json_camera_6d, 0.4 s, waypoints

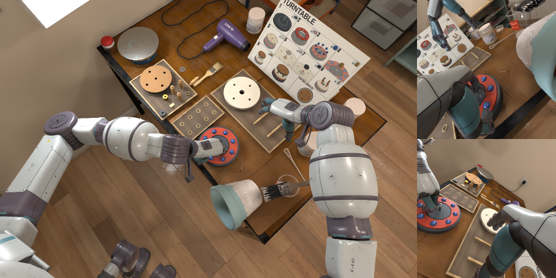R 249 -57 859, 2 34 94, -61 -75 28, 119, tips 21 -14 151, 30 130 153, 6 130 154. L 10 75 938, 1 34 94, -89 43 -15, 14, tips 24 -34 134, 26 -82 135, 9 -54 91. Base. Camera 1695, -1 -34 -94
{"right": {"position": [0.249, -0.057, 0.859], "rotation": [-0.796, 0.575, -0.191, -0.605, -0.746, 0.277], "gripper": 0.119, "thumb": [0.021, -0.014, 0.151], "index": [0.030, 0.130, 0.153], "middle": [0.006, 0.130, 0.154]}, "left": {"position": [0.010, 0.075, 0.938], "rotation": [0.455, 0.836, -0.306, -0.890, 0.431, -0.147], "gripper": 0.014, "thumb": [0.024, -0.034, 0.134], "index": [0.026, -0.082, 0.135], "middle": [0.009, -0.054, 0.091]}, "base": [0.000, 0.000, 0.000]}

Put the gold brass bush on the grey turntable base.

{"right": {"position": [0.249, -0.057, 0.859], "rotation": [-0.796, 0.575, -0.191, -0.605, -0.746, 0.277], "gripper": 0.119, "thumb": [0.022, -0.014, 0.152], "index": [0.030, 0.130, 0.154], "middle": [0.006, 0.130, 0.154]}, "left": {"position": [0.011, 0.068, 0.921], "rotation": [0.455, 0.836, -0.306, -0.890, 0.431, -0.147], "gripper": 0.016, "thumb": [0.024, -0.032, 0.134], "index": [0.025, -0.085, 0.135], "middle": [0.009, -0.054, 0.093]}, "base": [0.000, 0.000, 0.000]}
